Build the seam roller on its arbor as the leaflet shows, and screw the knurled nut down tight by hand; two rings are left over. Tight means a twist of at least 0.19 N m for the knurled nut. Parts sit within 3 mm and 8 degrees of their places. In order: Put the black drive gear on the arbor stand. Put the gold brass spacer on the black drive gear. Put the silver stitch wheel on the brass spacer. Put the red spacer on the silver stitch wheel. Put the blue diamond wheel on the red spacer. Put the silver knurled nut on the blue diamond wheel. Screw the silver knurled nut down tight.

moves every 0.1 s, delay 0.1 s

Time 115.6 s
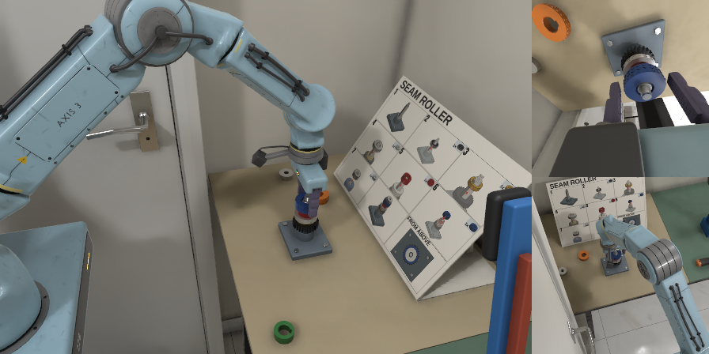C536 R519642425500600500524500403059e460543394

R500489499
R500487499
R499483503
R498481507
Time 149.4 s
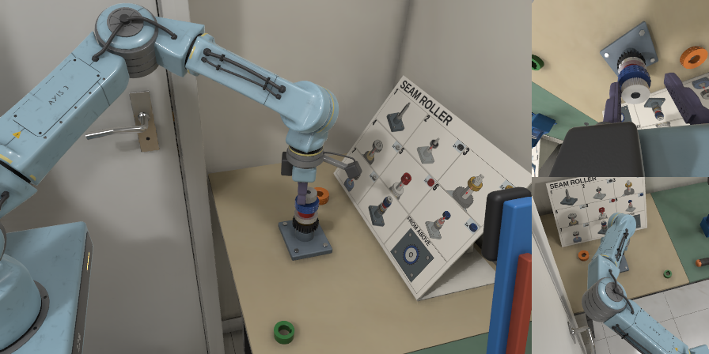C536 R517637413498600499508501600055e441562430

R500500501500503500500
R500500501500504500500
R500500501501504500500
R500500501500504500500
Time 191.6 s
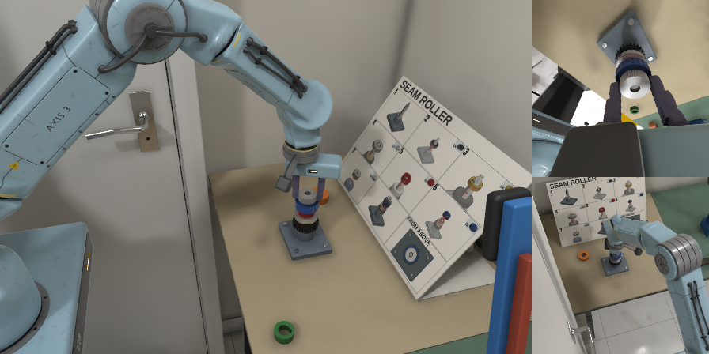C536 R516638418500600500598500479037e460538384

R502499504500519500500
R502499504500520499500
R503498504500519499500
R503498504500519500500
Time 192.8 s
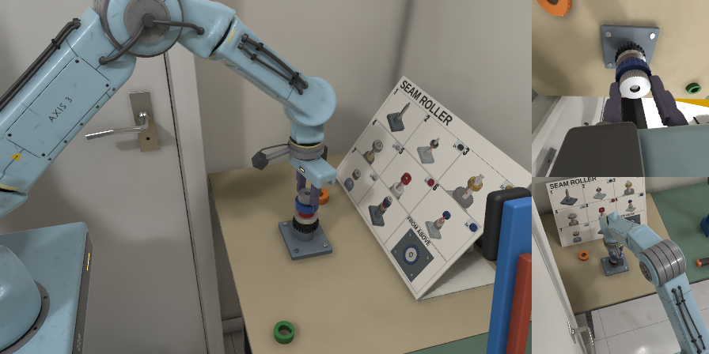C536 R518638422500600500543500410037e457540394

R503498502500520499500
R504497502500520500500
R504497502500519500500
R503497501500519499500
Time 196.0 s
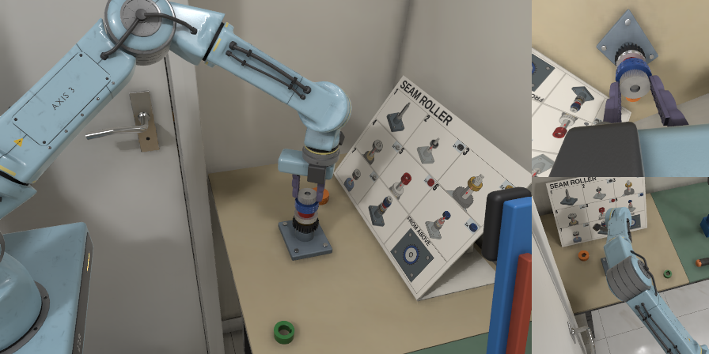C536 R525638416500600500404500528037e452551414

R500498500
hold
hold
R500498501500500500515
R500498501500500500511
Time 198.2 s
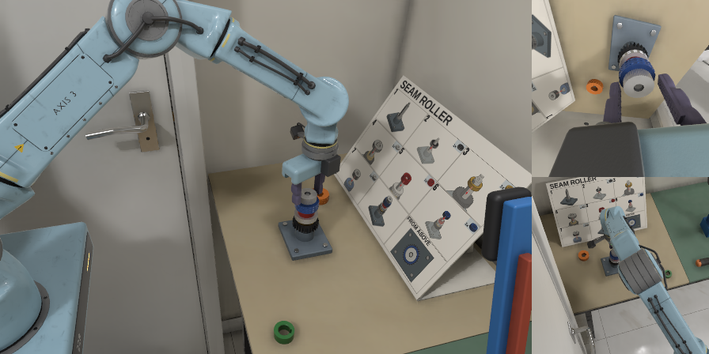C536 R524638422500600500429500430048e455546406

R495499504500469500500
R495499503500469500500
R494500502500470500500
R494500502500469500500
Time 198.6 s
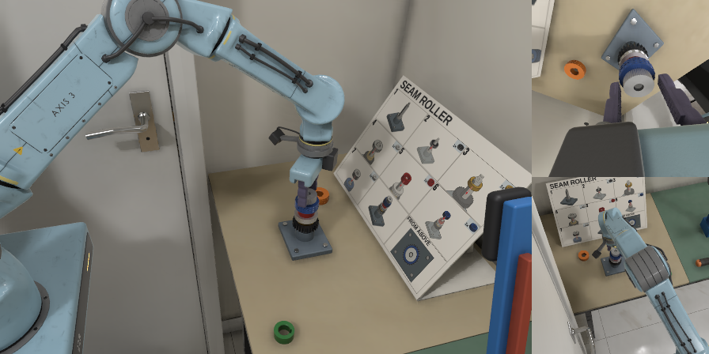C536 R522637423500600500469500405048e456544402

R493499502500469500500
R493500500500468500500
R494499499500469500500
R495499498500469500500
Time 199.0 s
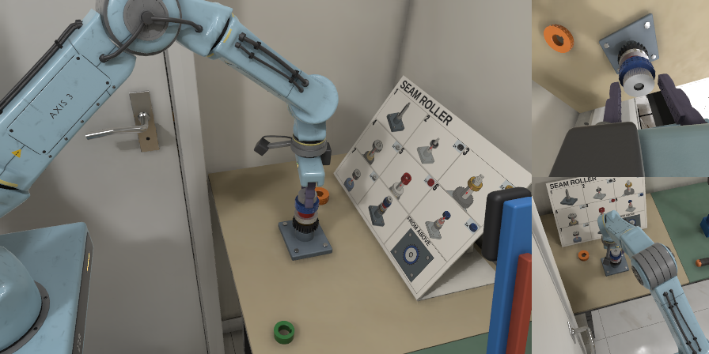C536 R519637423500600500516500401048e456541397

R494499498500468500500
R494500497500470500500
R494500496500470500500
R495500496500469500500
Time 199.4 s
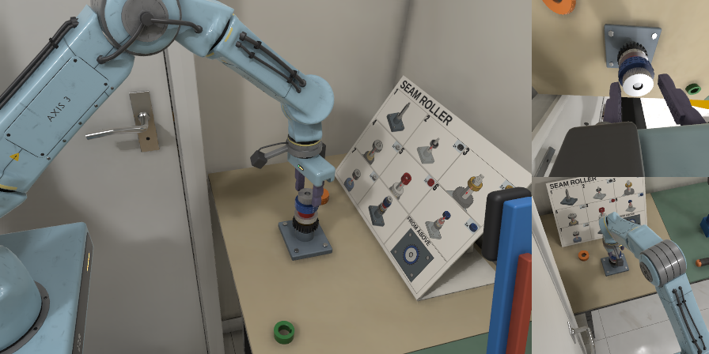C536 R517637422500600500555500417048e457539393

R496500496500469500500e502496492
R496501495500469500500
R497500495500469500500
R498500494500468500500
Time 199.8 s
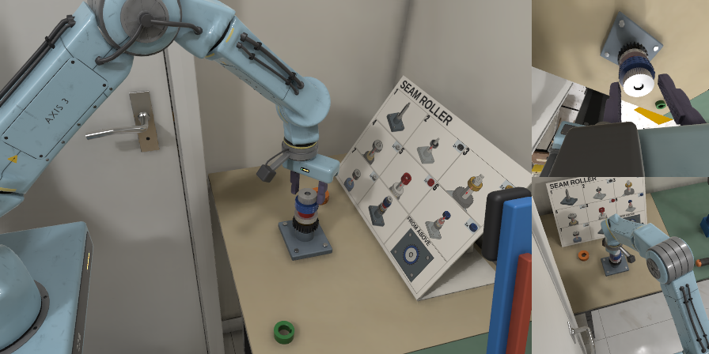C536 R515637420500600500590500457048e458537387

R498500493500469500500
R499500493500469500500
R500500494500469500500
R500501495500469500500
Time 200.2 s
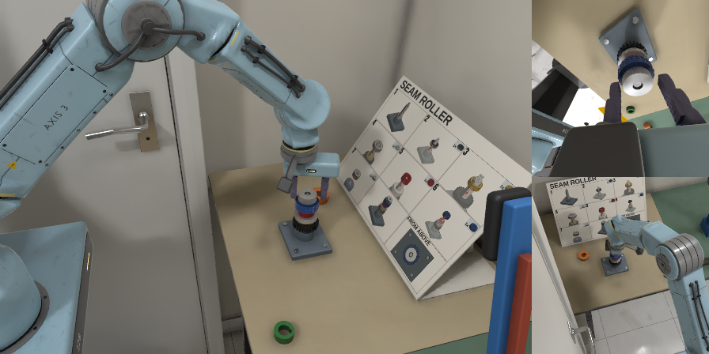C536 R515637417500600500600500503048e460536381

R500501494500469500500
R501500494500469500500
R503500494500469500500
R503500495500472500500
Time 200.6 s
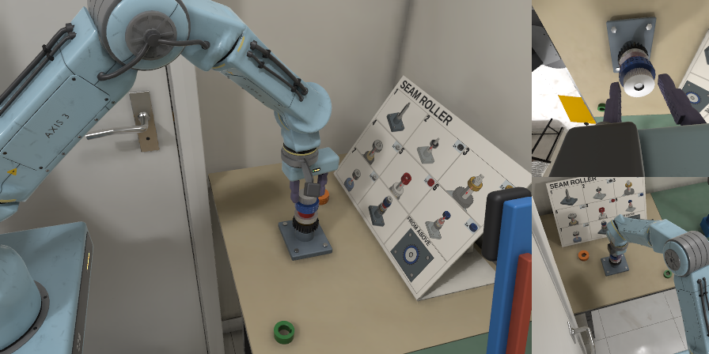C536 R515637415500600500587500549048e463537376

R502500496500475500500
R502500496500480500500
R502500497500486500500
R502500499500492500500
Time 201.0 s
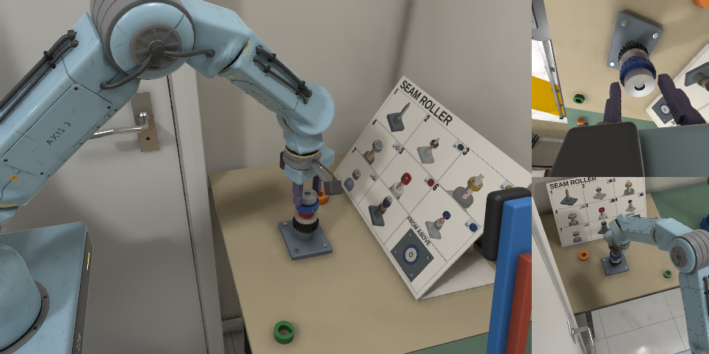C536 R516637413500600500569500572048e464538373

hold
hold
hold
R501500501500500500495
R502500502500500500492
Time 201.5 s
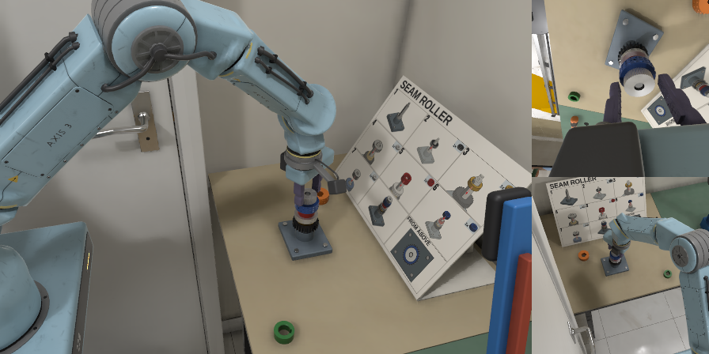C536 R517637413500600500566500575048e465538372

R502500502
R502500502
hold
hold
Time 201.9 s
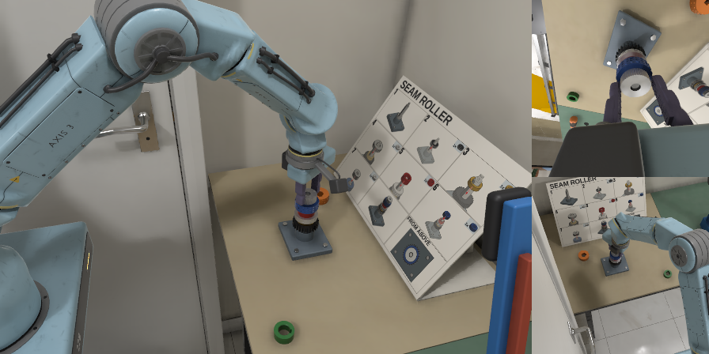C536 R517637414500600500566500575040e465539373

R500500500500500500460
hold
hold
hold
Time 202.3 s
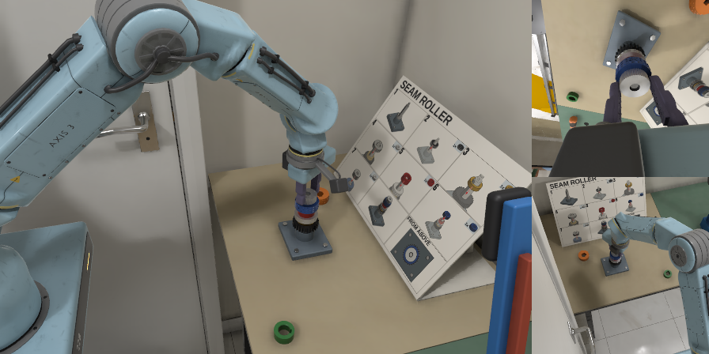C536 R517637414500600500566500575036e465539373

hold
hold
R499500501500505500500
R498500502500510500500
R497500503500514500500
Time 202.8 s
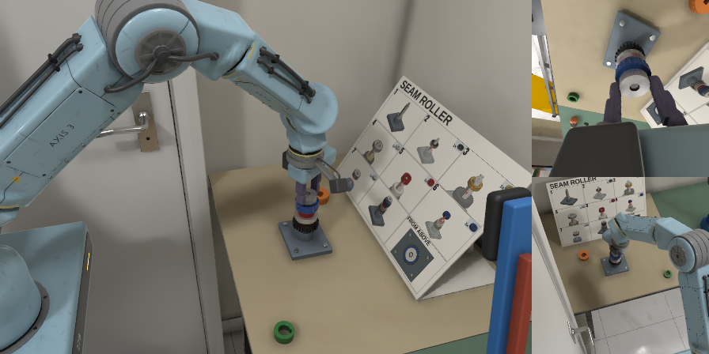C536 R517637414500600500569500572036e465538374

R497500503500518500500
R498500503500519500500
R498500504500519500500
R498500504500520500500
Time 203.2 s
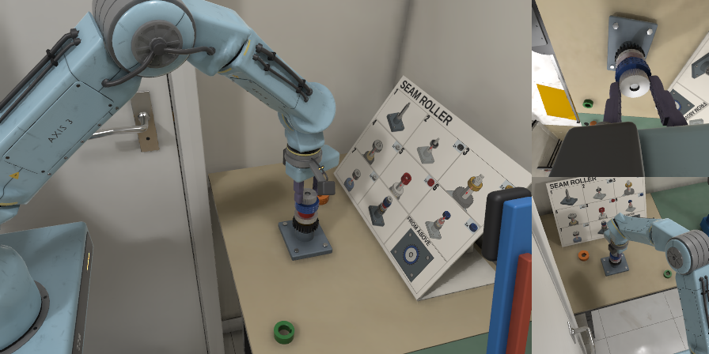C536 R516637415500600500586500551036e463538377

R499500504501519500500
R499500504501519500500
R499500504500520500500
R499500504500519500500
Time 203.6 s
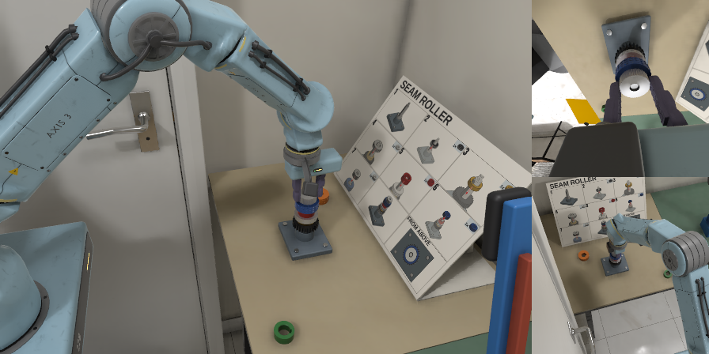C536 R516637416500600500596500527036e462537379

R499500504500519500500
R500500504500519500500
R500500504500519500500
R500500504500519500500
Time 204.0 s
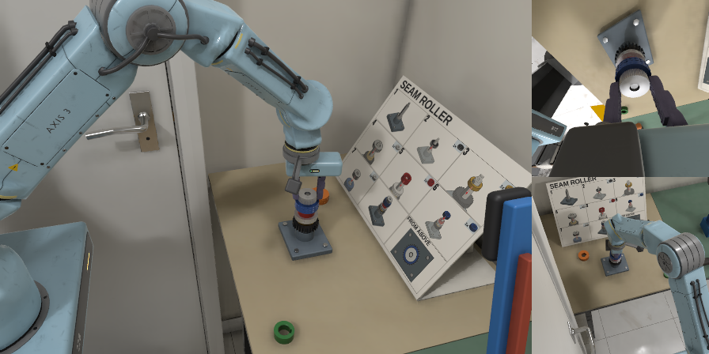C536 R516637418500600500600500494036e461537383

R500500504500519500500
R501500504500520500500
R501499503500519500500
R501499503500519500500
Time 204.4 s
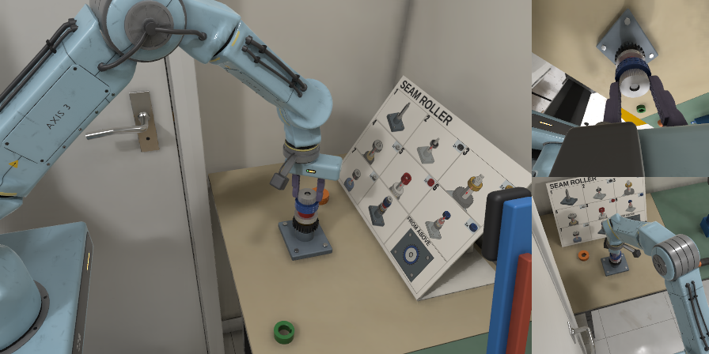C536 R516637419500600500595500469036e460538385

R501499503500519500500
R501499503500519500500
R502499504500520500500
R502499504500520500500
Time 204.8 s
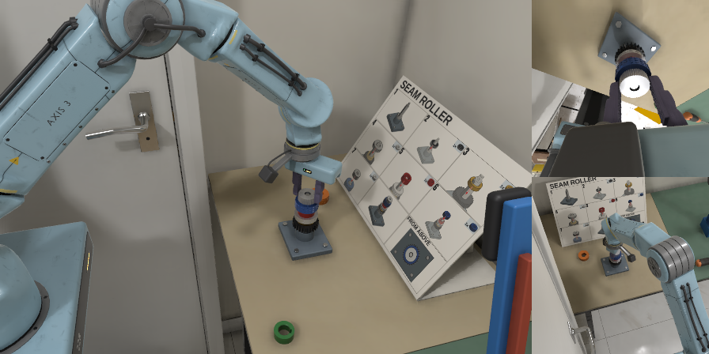C536 R517637420500600500580500440036e458538389

R502500503500519500500
R502500503500519500500
R502500502500519500500
R502499502500519500500
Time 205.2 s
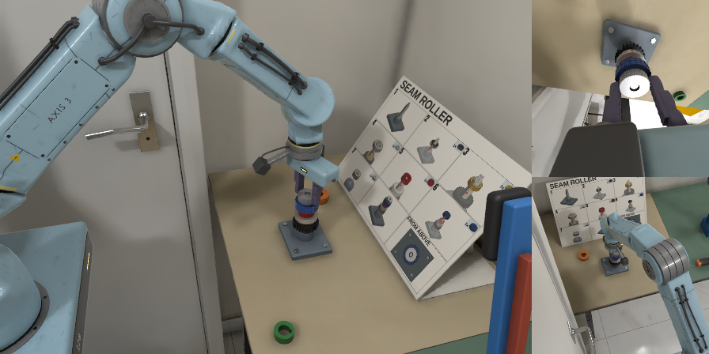C536 R518637421500600500558500419036e458539393

R503499501500519500500
R503499501500519500500
R503499501500520500500
R503499501500520500500
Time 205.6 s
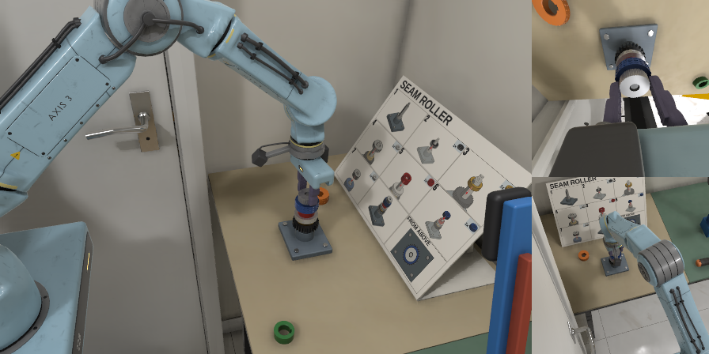C536 R519637422500600500532500405036e457540395

R502499501500519500500
R502499500500519500500
R502499500500519500500
R502499500500520500500
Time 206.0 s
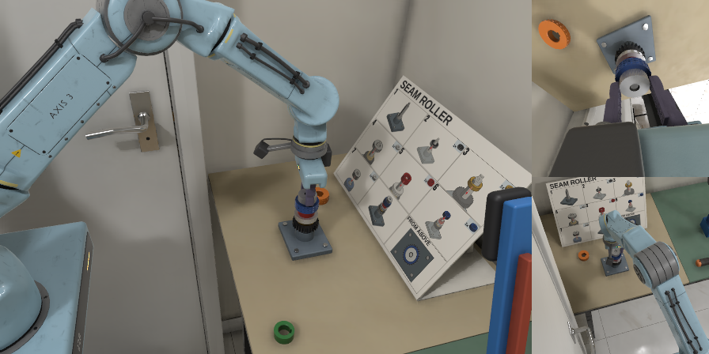C536 R520637422500600500507500400036e456541397

R502499500500519500500
R502499499500514500500
R501499499500509500500
R501499499500507500500e497502506
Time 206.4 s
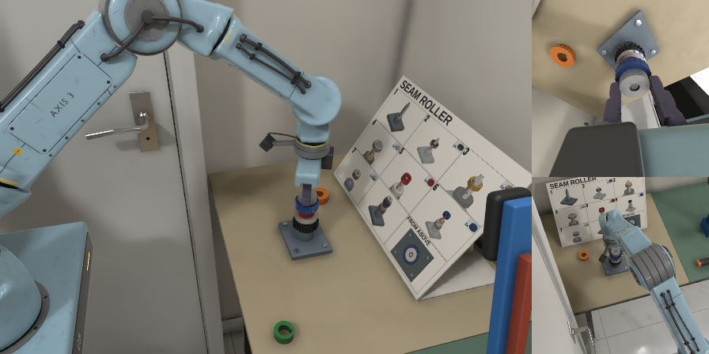C536 R521637422500600500479500402036e456543400

R501499499500506500500
R501499499500506500500
R501499499500508500500
R502499499500512500500
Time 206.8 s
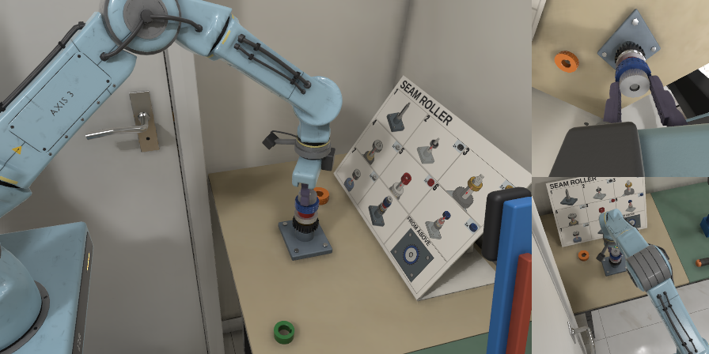C536 R522638422500600500469500405036e455543402

R503499499500516500500
R503499498500519500500
R504499498500520500500
R503499498500519500500
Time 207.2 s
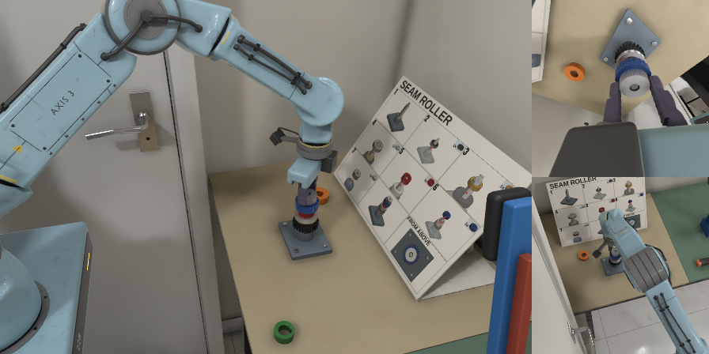C536 R523638421500600500446500416036e455545404

R503499498500519499500
R503499497500519500500
R503499497500519500500
R502499497500519500500
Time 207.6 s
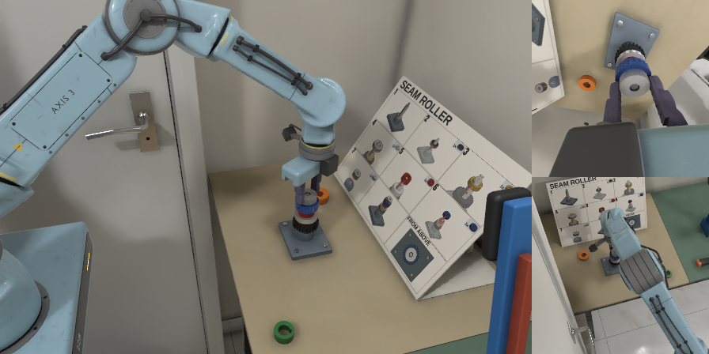C536 R524638421500600500424500435036e454546406

R502499497499519500500
R502499497499519500500
R501499497500519500500
R501499496500519500500
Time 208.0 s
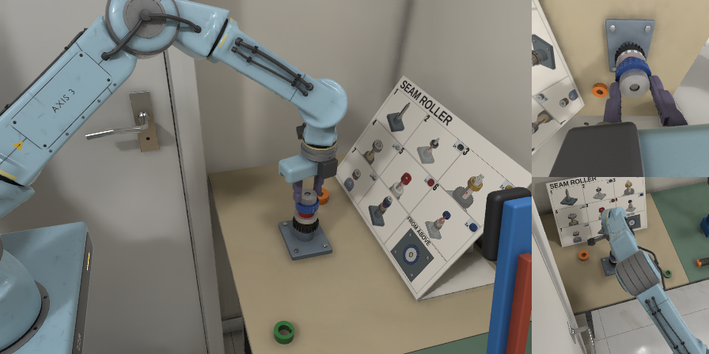C536 R524638420500600500408500460036e454548409

R501499497500519500500
R501499497500519500500
R501499497500519500500
R500499496500520500500
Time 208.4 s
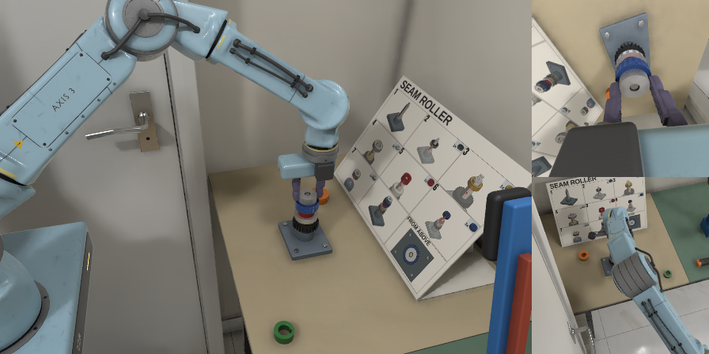C536 R525638418500600500401500484036e453549410

R500498497499520500500
R500498497499519500500
R500499497500518500500
R500499498500516500500
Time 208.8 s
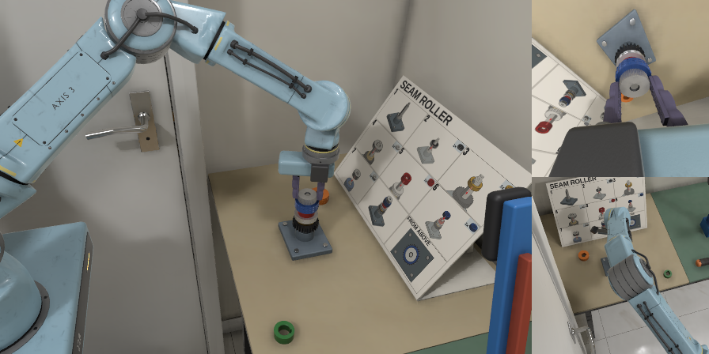C536 R525638417500600500402500518036e452550413

R500499499500513500500
hold
R500499500500502500500
hold
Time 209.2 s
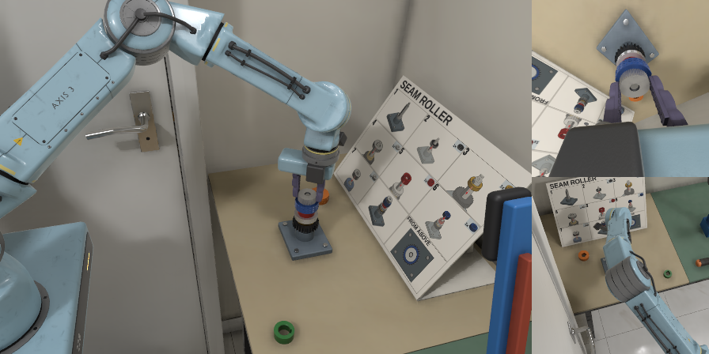C536 R525638416500600500405500532036e451551414

hold
R500499501500500500515
R500499501500500500512
hold
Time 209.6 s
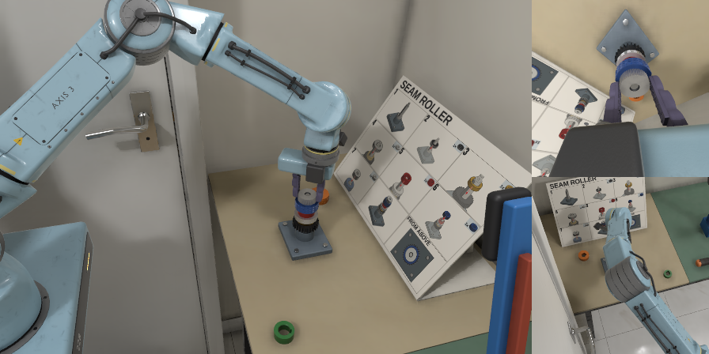C536 R525637416500600500406500533043e451551415

hold
R500500499
R502500499
R503499499500497500500
R503500499500493500500
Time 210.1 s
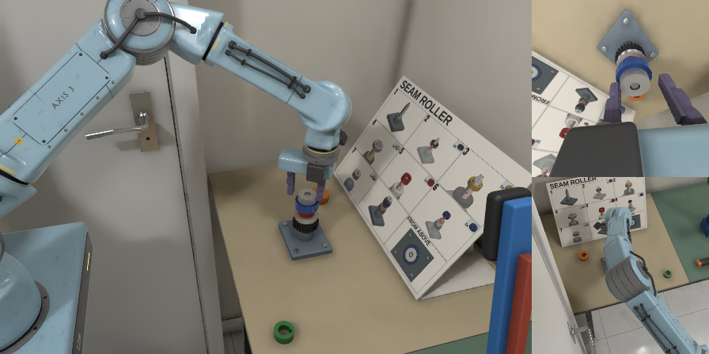C536 R525637416500600500405500532048e452551414

R503500501500488500500
R502500503500483500500
R501500505500477500500
R500500505500473500500
